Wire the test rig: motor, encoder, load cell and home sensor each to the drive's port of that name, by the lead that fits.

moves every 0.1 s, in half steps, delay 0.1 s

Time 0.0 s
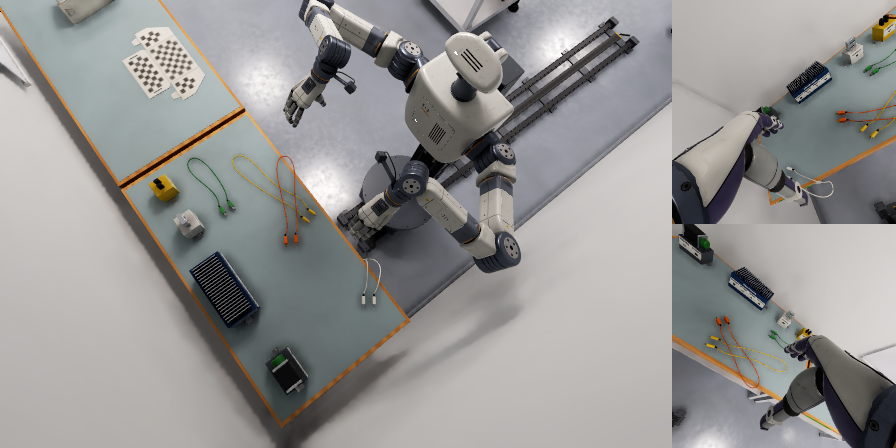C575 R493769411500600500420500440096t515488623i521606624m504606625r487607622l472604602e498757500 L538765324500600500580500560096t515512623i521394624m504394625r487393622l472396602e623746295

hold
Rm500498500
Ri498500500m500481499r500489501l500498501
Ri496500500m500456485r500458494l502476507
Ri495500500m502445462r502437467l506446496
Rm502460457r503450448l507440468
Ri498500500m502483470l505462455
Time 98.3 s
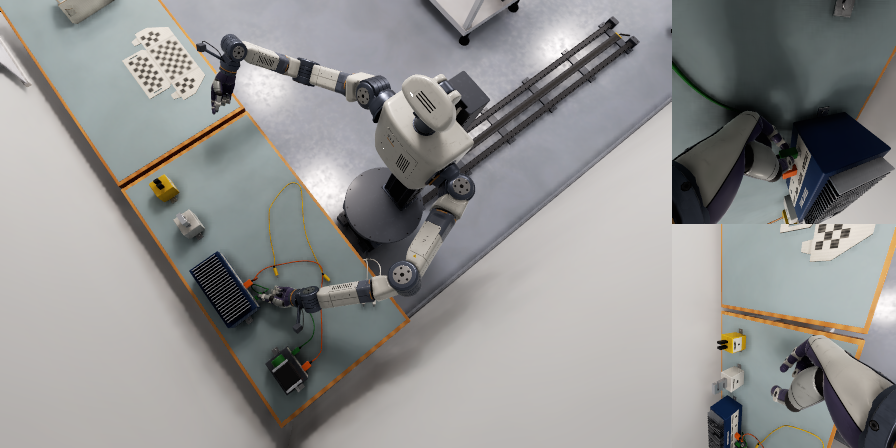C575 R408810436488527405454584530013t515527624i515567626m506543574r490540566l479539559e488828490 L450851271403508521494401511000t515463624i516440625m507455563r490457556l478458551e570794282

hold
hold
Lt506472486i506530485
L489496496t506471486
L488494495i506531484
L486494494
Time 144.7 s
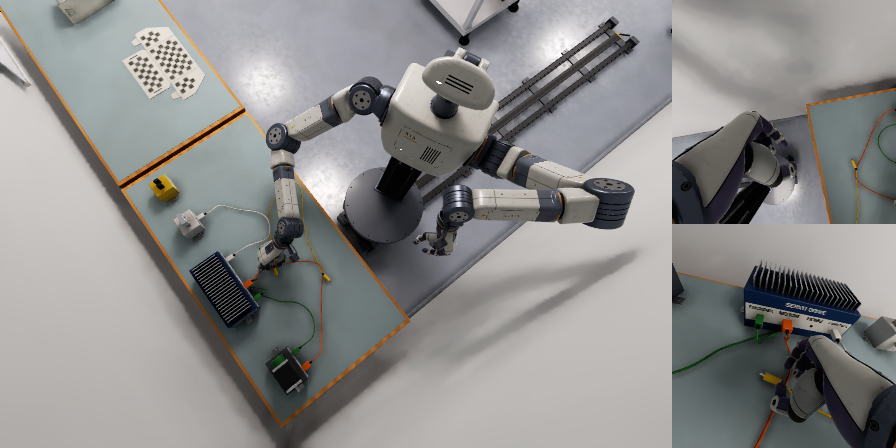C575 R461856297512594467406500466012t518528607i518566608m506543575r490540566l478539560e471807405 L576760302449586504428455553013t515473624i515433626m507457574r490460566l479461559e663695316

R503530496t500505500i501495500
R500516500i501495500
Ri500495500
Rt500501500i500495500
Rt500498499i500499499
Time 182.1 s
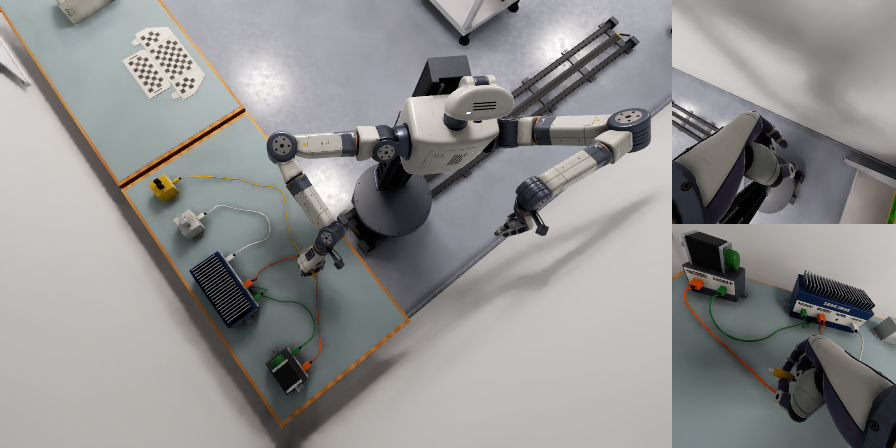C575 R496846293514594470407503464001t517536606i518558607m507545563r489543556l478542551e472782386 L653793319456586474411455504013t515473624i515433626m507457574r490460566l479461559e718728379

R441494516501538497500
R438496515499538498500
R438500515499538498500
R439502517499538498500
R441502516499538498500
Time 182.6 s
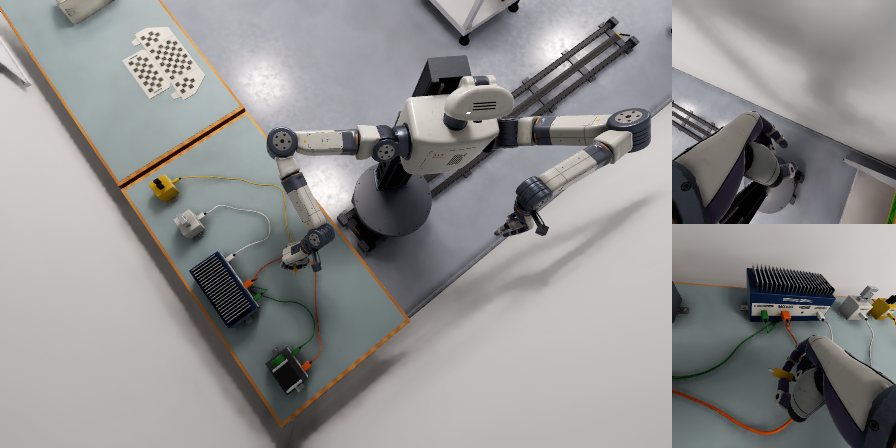C575 R480845297506594467400505498001t517536606i518558607m507545563r489543556l478542551e472779388 L653793320456586474411455504013t515473624i515433626m507457574r490460566l479461559e718728379

R441504516499538498500
R441506516499536498500
R441506516499536498500
R440506514499538498500
R441506512499538498500
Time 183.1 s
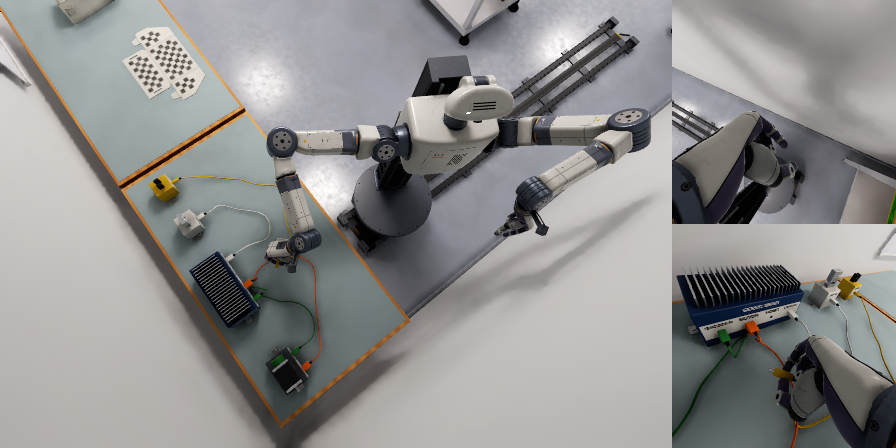C575 R464846301496594465405507531001t517536606i518558607m507545563r489543556l478542551e472779388 L653793320456586474411455504013t515473624i515433626m507457574r490460566l479461559e718728379

R440508510497538499500
R440510510497538499500
R439512508497538499500
R441512503497538499500
R443516493497538499500
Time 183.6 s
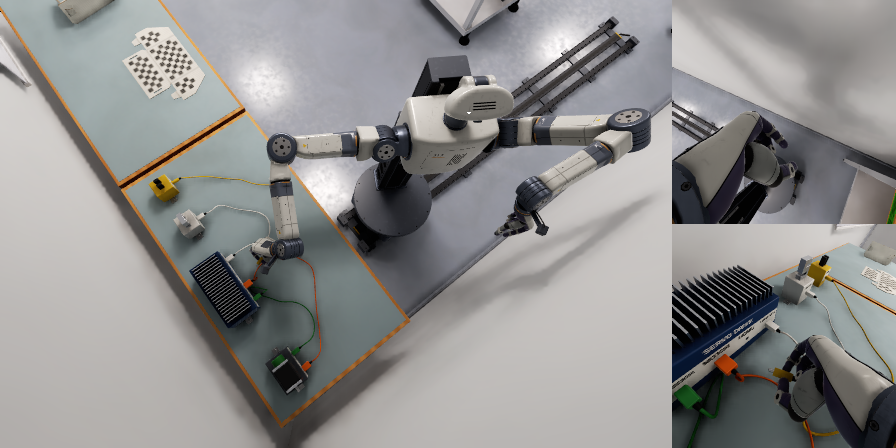C575 R448849303486593466421510561001t517536606i518558607m507545563r489543556l478542551e472783385 L653793320456586474411455504013t515473624i515433626m507457574r490460566l479461559e718728379

R445522485497536499500
R455526478497534499500
R466522477498528501500
R484514486499516503500
hold
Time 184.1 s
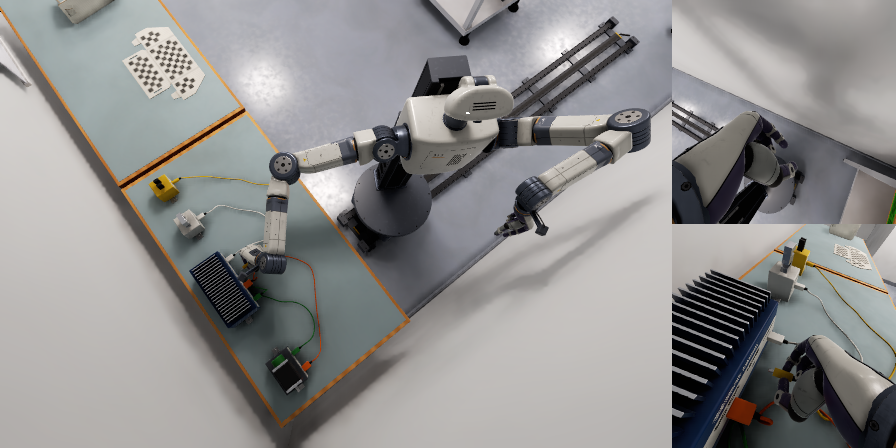C575 R436854299477593470443512581001t517536606i518558607m507545563r489543556l478542551e474798375 L653793319456586474411455504013t515473624i515433626m507457574r490460566l479461559e718728379

hold
R498498501500500500500
hold
hold
hold
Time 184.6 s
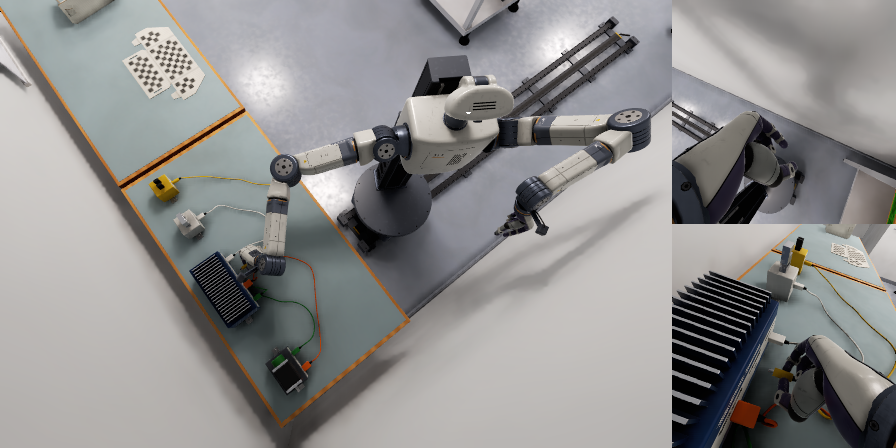C575 R435854299476592470444512582001t517536606i518558607m507545563r489543556l478542551e474800373 L653793320456586474411455504013t515473624i515433626m507457574r490460566l479461559e718728379

R492502493498500501500
R484502486
R483504484498500501500
R487502487
R489500492
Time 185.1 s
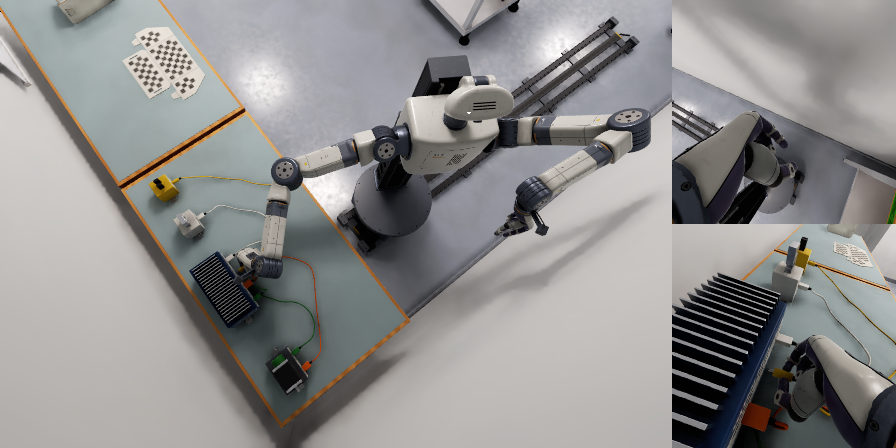C575 R432855297476592469443512582001t517536606i518558607m507545563r489543556l478542551e475802371 L653793319456586474411455504013t515473624i515433626m507457574r490460566l479461559e718728379

R492498493
R492500493
R492502493500502500500
R495502494
hold
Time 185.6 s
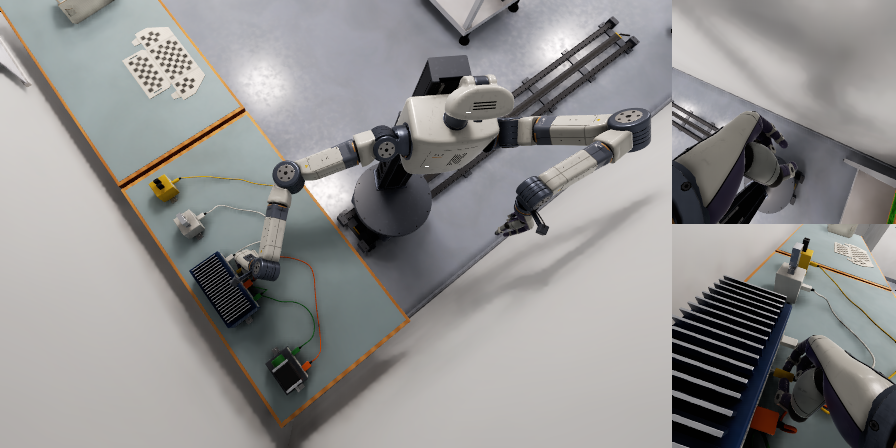C575 R431855295476592469444513582001t516536606i518558607m507545563r489543556l478542551e476804369 L654793320456586474411455504013t515473624i515433626m507457574r490460566l479461559e718728379

hold
Rt503509496i502491496m500500501
R497500495500502500500t503516490i503485491r500500501
R496500493t505522485i505479486
R496502491500502500500
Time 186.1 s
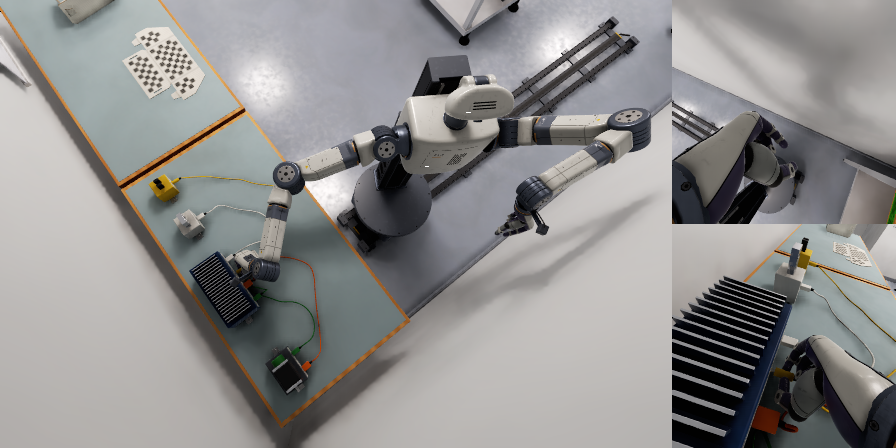C575 R431854295475592470445512583000t517537605i519559607m507545563r490542556l478542551e477804368 L654793320456586474411455504013t515473624i515433626m507457574r490460566l479461559e718728379

R493502490t504521487r500501499
R493502490m500500499
R493504490500500500500i505478486
R492506488i505478485
R492504488500500500500
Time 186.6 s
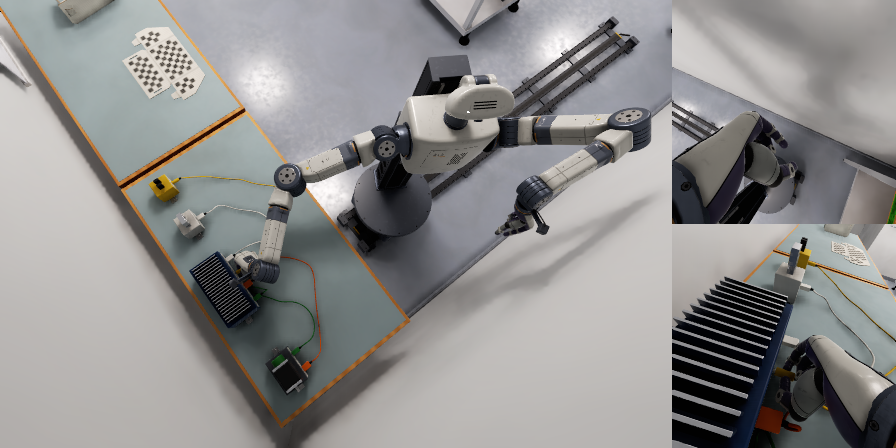C575 R430855294475592470446512583000t516538604i518559607m507545563r490543556l478542551e478805366 L654793320456586474411455504013t515473624i515433626m507457574r490460566l479461559e718728379

R490500489
R489502488500500500500
R489506488
R491504487
R495502489
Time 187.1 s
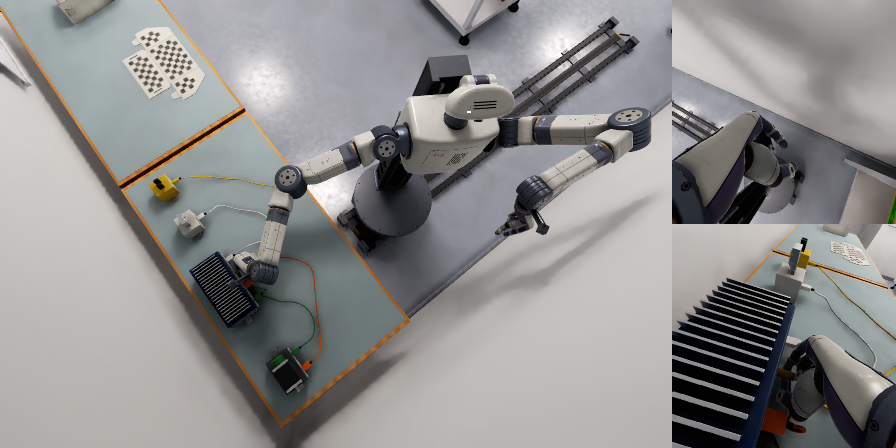C575 R429855293474592470447512584000t515538604i518559607m507545562r490543556l478542551e478806365 L654793320456586474411455504013t515473624i515433626m507457574r490460566l479461559e718728379

hold
hold
R498500496500496500500t505517490i504481489l500500499
R501500502t504513493i503484492
R504498503500494500500t504511494i503487493
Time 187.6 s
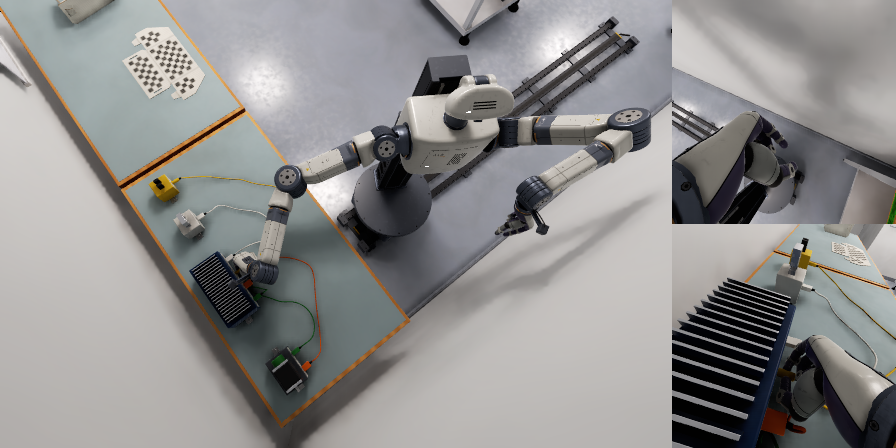C575 R429855294474592470446512583000t516538604i518559607m507545562r490543556l478542551e478806365 L654793320456586474411455504013t515473624i515433626m507457574r490460566l479461559e718728379

R504498504t503509495i502488494
R505498506500496500500t502508496i501489494
R505498506t501508496i501490495
Rt501508496i502491495
R506498504t501508496i502492496
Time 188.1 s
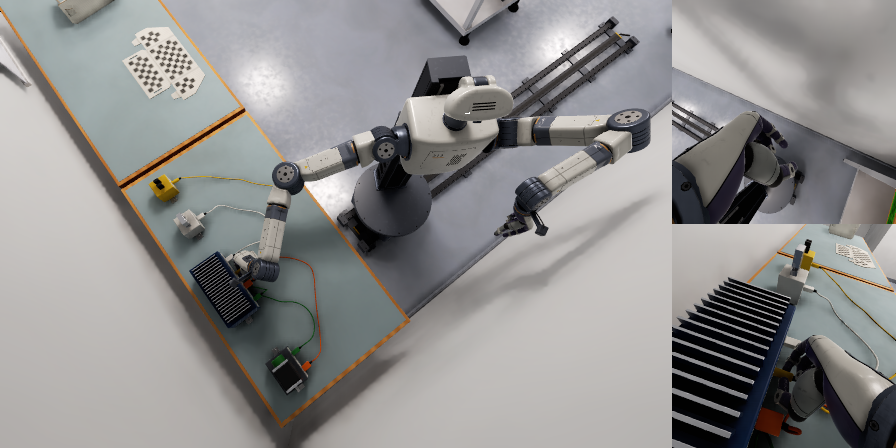C575 R430855294475592469443512582000t517536605i518558608m507545562r490543556l478542550e476804368 L653793319456586474411455504013t515473624i515433626m507457574r490460566l479461559e718728379

Rt500507496
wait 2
R504498503t500504498i500496498
R503498501t500501500i500499500
Rt500498500i500502500
R504494503t500496501i500504500
R509478509t500493501i499507499m500499503r500499502l500499501
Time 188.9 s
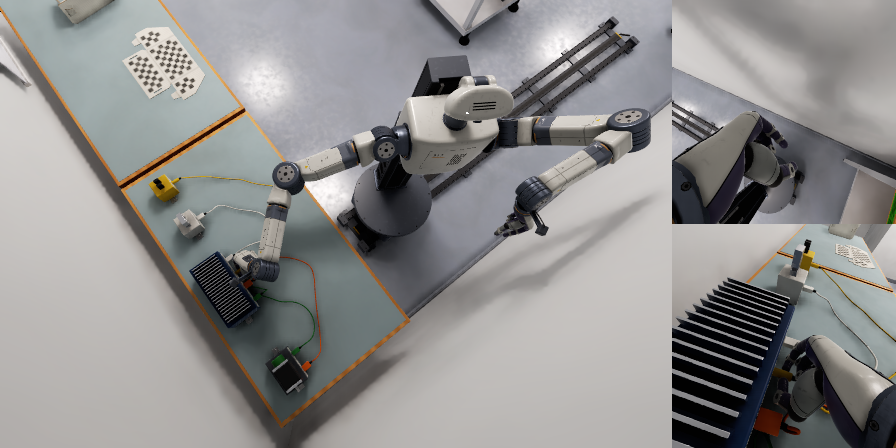C575 R430854295475592469443512582002t518535606i519560609m507545562r490543556l478542550e477804368 L653793320456586474411455504013t515473624i515433626m507457574r490460566l479461559e718728379

R512458514500498500500m500499506r500500504l501498505
R517434521500492500500t500496500r500499504l501499504
R522416525499484498500i499500500m500500506r500497504l501498504
R532404533500480500500m500500506r500497504l501499504
R544402538500476500500r500499504
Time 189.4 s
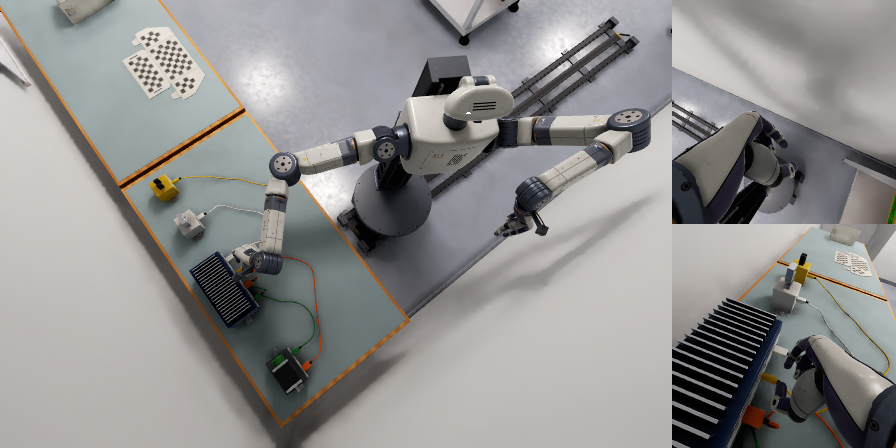C575 R433842298477592468439512578012t518528607i518567608m507544569r490542560l478540555e473796375 L653793319456586474411455504013t515473624i515433626m507457574r490460566l479461559e718728379

R552406541502476499500r500501503l500501503
R552414541501478497500r500500502l500500502e498432564
R547424537501480497500m500500501r500500502
R539440532499484498500
R523464520500490500500
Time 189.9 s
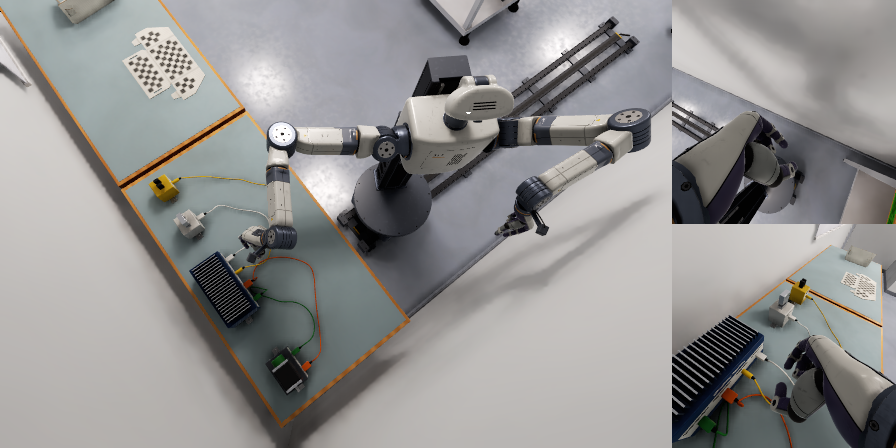C575 R446818308484592464425512565012t518528606i517566608m507544574r490540565l478539559e472777391 L654793320456586474411455504013t515473624i515433626m507457574r490460566l479461559e718728379

hold
hold
hold
hold
hold
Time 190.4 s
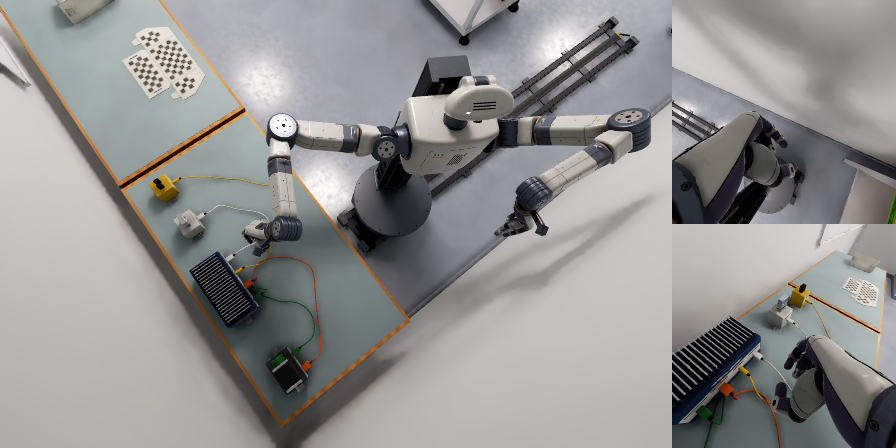C575 R449814311485592463422512561012t518528606i517566608m507544574r490540566l478539559e472774395 L653793319456586474411455504013t515473624i515433626m507457574r490460566l479461559e718728379

hold
hold
hold
hold
hold
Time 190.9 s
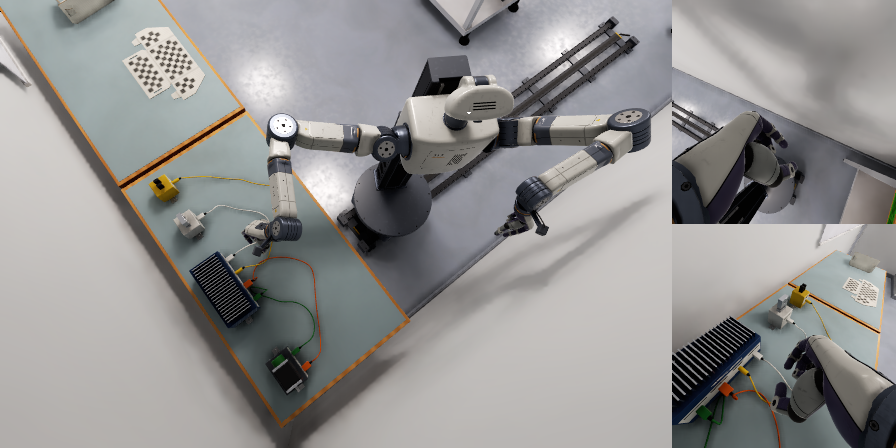C575 R449814311485592463422512561012t518528606i517566608m507544574r490540566l478539559e472774395 L653793320456586474411455504013t515473624i515433626m507457574r490460566l479461559e718728379

hold
hold
hold
hold
hold
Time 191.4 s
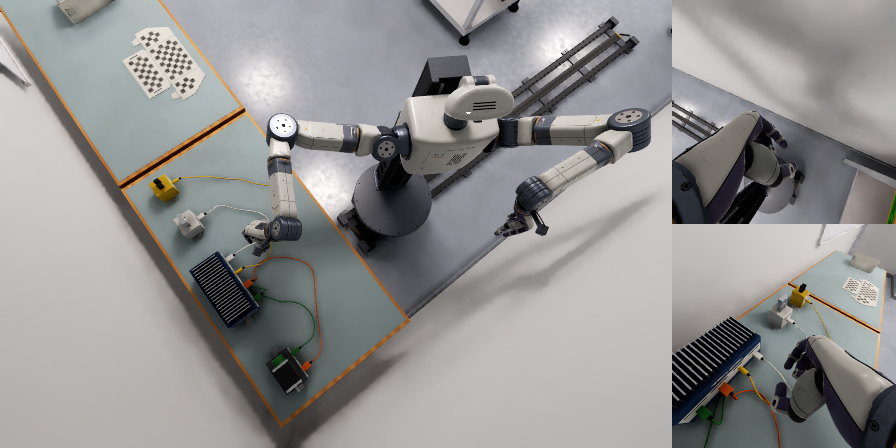C575 R449814311485592463422512561012t518528606i517566608m507544574r490540566l478539559e472774395 L653793320456586474411455504013t515473624i515433626m507457574r490460566l479461559e718728379

done
